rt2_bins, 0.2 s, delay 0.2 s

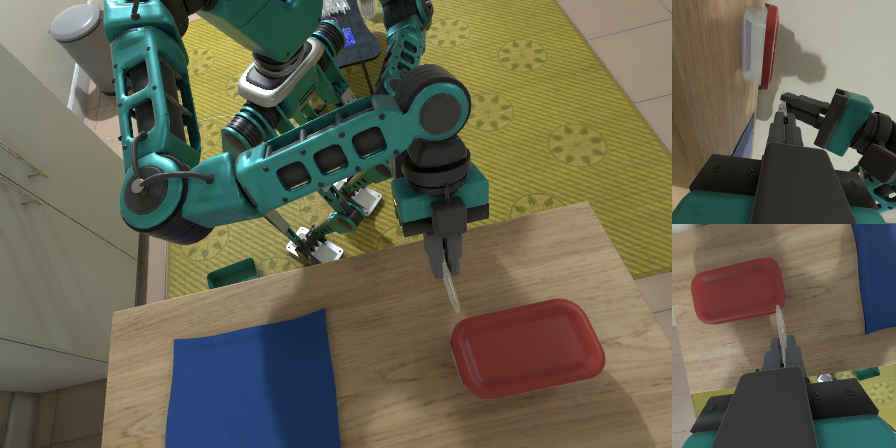R 543 -291 116, 32 -32 -89, -71 -70 0, 10. L 487 -233 108, 70 -71 0, 0 0 100, 4. Camera 597 -480 600, -37 30 -88, 82 56 -15

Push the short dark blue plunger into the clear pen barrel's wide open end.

0 128 127 128 128 128 128 255 128 128 128 128 128 128 255
